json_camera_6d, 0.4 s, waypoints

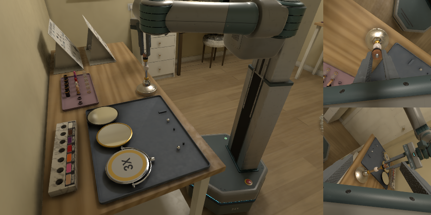R -12 -484 1203, 20 81 -55, -57 -36 -74, 128. L -85 -283 1058, -1 81 58, 90 26 -35, 25. Base. Camera 614, 0 -81 -58
{"right": {"position": [-0.012, -0.484, 1.203], "rotation": [0.796, -0.463, -0.390, -0.572, -0.363, -0.736], "gripper": 0.128}, "left": {"position": [-0.085, -0.283, 1.058], "rotation": [0.436, -0.523, 0.732, 0.900, 0.258, -0.351], "gripper": 0.025}, "base": [0.000, 0.000, 0.000]}

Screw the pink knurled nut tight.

{"right": {"position": [-0.012, -0.484, 1.203], "rotation": [0.796, -0.462, -0.390, -0.571, -0.363, -0.736], "gripper": 0.128}, "left": {"position": [-0.084, -0.283, 1.058], "rotation": [0.998, -0.037, 0.055, 0.066, 0.582, -0.810], "gripper": 0.000}, "base": [0.000, 0.000, 0.000]}
